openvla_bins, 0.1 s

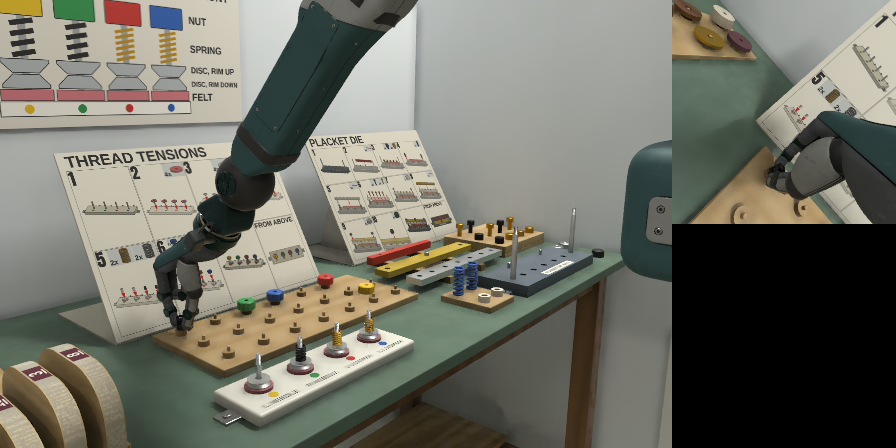R -222 136 858, -1 98 21, -84 -13 53, 1, tips 15 35 125, 16 59 125, 6 44 69. Camera 341, 0 -98 -20

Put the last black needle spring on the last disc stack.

128 124 127 128 128 128 0 128 128 128 128 128 128 128 128 127
